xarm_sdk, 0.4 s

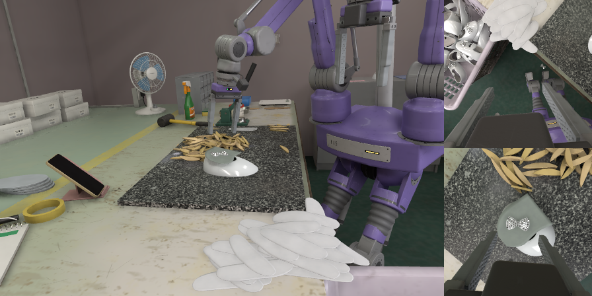R 439 -183 131, 10 -13 -99, -98 15 -12, 68. L 360 210 289, 0 0 -100, 0 -100 0, 80. Camera 922 566 357, -51 -80 -31, -83 55 -6
right.set_servo_cartesian([439.0, -183.2, 130.5, -172.8, -6.5, -99.6])
right.set_gripper_position(727)
left.set_servo_cartesian([359.9, 210.2, 289.2, -180.0, 0.0, 0.0])
left.set_gripper_position(850)

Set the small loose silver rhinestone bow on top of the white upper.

right.set_servo_cartesian([437.5, -180.5, 148.8, -172.8, -6.5, -99.6])
left.set_servo_cartesian([360.0, 210.1, 289.2, -180.0, 0.0, 0.0])
